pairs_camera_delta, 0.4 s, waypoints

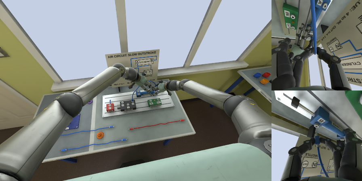R 179 -35 959, -38 -1 92, -65 71 -27, 6, tips 0 -11 144, 23 82 144, 0 13 146, -23 77 145. L 73 -66 829, 45 11 89, -51 -78 36, 0, tips 0 3 145, 23 -78 145, 0 -7 148, -23 -77 145. Base. Camera 846, 0 -62 -79

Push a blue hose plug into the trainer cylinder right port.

R: position x=+4 y=-1 z=+9 rotation rx=-3.6 ry=-6.3 rz=+4.2 grip=-6 thumb thumb_x=+0 thumb_y=+26 thumb_z=-16 index index_x=+0 index_y=-2 index_z=+1 middle middle_x=+0 middle_y=-41 middle_z=-28 ring ring_x=+0 ring_y=+0 ring_z=+0 | L: position x=+4 y=+3 z=+7 thumb thumb_x=+0 thumb_y=-28 thumb_z=-19 index index_x=+0 index_y=+0 index_z=+0 middle middle_x=+0 middle_y=+44 middle_z=-35 ring ring_x=+0 ring_y=-1 ring_z=+0 | base forward=+0 left=+0 turn_left=+0.0
